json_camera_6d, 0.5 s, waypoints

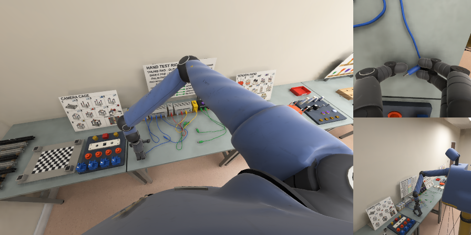R -262 264 899, 0 62 79, 22 77 -60, 20, tips 0 -22 158, 15 22 160, -15 20 160. Base. Head -12 52. Camera 877, 0 -61 -79
{"arm": {"position": [-0.262, 0.264, 0.899], "rotation": [0.976, -0.172, 0.131, 0.216, 0.769, -0.602], "gripper": 0.020, "thumb": [0.000, -0.022, 0.158], "index": [0.015, 0.022, 0.160], "middle": [-0.015, 0.020, 0.160]}, "base": [0.000, 0.000, 0.000], "head": [-0.208, 0.907]}

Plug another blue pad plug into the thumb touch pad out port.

{"arm": {"position": [-0.261, 0.256, 0.888], "rotation": [0.978, -0.163, 0.128, 0.207, 0.772, -0.601], "gripper": 0.021, "thumb": [0.000, -0.022, 0.159], "index": [0.015, 0.023, 0.162], "middle": [-0.015, 0.021, 0.160]}, "base": [0.000, 0.000, 0.000], "head": [-0.208, 0.907]}
